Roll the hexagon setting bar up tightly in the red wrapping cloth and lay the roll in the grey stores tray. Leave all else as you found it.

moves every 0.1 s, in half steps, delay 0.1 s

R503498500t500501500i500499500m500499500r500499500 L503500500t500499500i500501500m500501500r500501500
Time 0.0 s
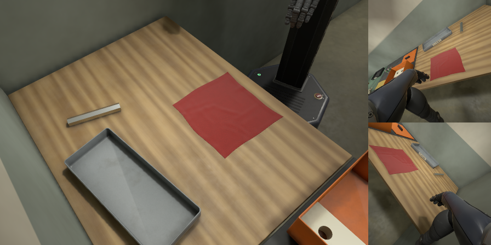C554 R503645503500600500448500415096t515488623i521606624m504606625r487607622l472604602e535661554 L580630440500600500552500585096t515512623i521394624m504394625r487393622l472396602e605631516

R506500488500494500500t500509501i500491501m500491500r500491500l500493504 L510504497500506500500t500491501i500509501m500509500r500509500l500507504
R512504467500482500500t500511501i500487501m500488500r500488500l500491505e492492506 L521512491500514500500t500489501i500513501m500512500r500512500l500509505
R518508442500470500500t500515501i500486501m500488500r500488500l501491504e482484516 L535524483500522500500t500485501i500514501m500512500r500512500l500509504
R523512423498460501500t500513500i500488500m500488500r500488500l501490504e471474518 L548532477500530500500t500487500i500512500m500512500r500512500l501510504
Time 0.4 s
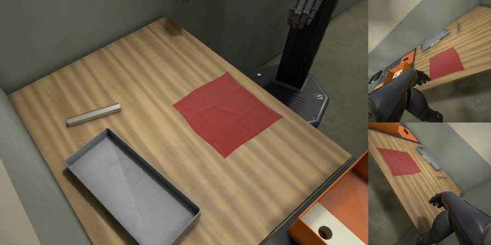C554 R504646498500600501456501410083t515497624i521595625m504597625r487597622l472597606e534660555 L582633439500600500558500581083t515503624i521405625m504403625r488403622l472403606e605632515

R526514411498454501500t500513500i500489500m500488500r500488500l500492503e466472502 L556538474500536500500t500487500i500512500m500512500r500512500l501508503
R527514408498452501500t500506500i500490500m500488500r500488500l500490502 L559542471500540500500t500487500i500511500m500512500r500512500l500510502e484490464
R521516410498450501500t500506500i500495500m500495500r500495500l500494500 L553542474498542501500t500494500i500505500m500511500r500510500l500509500e473466463
R522518409499450498500t500499500i500500499r500496500l500496500 L554542475498542501500t500497500i500505500m500505500r500505500l500508500e468456449
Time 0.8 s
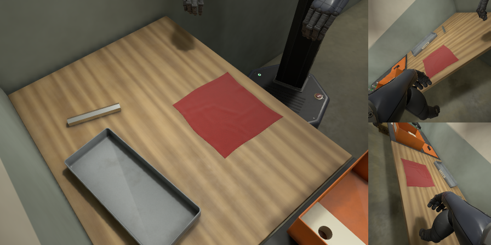C554 R510649478500600501490501400056t515510624i521581626m504582625r488582622l473585610e527654554 L595642432500600500579500561053t515487624i521420626m504418625r488418622l473415610e603632508

R527514402497450500500t500510499i500496499m500499499l500498500 L561544470500542500500t500498500m500504500r500504500l500503499e468456431
R533514400498450501500t500503500i500499500m500497500l500498500 L565544466500542500500t500496500i500503500m500501500l500502500e474460416
R532514401498450501500t500509499i500495500 L565544466500542500500t501486498i500508499m500504499e483466407
R529514404497450500500t500498500i500501500 L561542470500542500500t500497500i500502500m500502500e493472404
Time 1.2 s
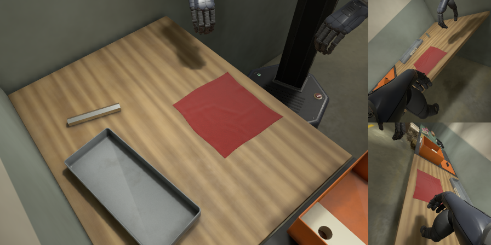C554 R515653456500600501528501404048t515516624i521579625m504580625r488580622l473582609e520648541 L607652426500600500594500533045t515483624i521423626m504423625r488423622l473420609e596623494

R525514409497452500500i500501500 L556540474499540498500t500502500i500498500m500499500e503474406
R524514415498456501500 L551536478499536498500m500498501e504468418
R523510429498464501500 L542528482500528500500m500499500e505470435
R517506451497474500500 L530518487500520500500e505478455
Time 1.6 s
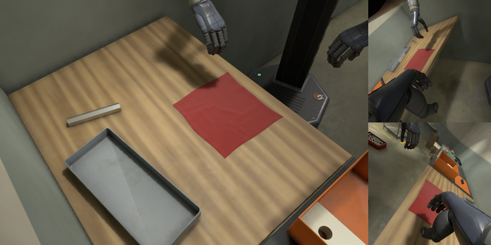C554 R520657436500600501560501420049t515515624i521579625m504579625r488580622l472582609e517640524 L618660420500600500600500505044t515482624i521423625m504423626r488423622l473421609e596617473

R510502474497484500500 L518510494499512498500e506484472
R505500491
hold
L501498502
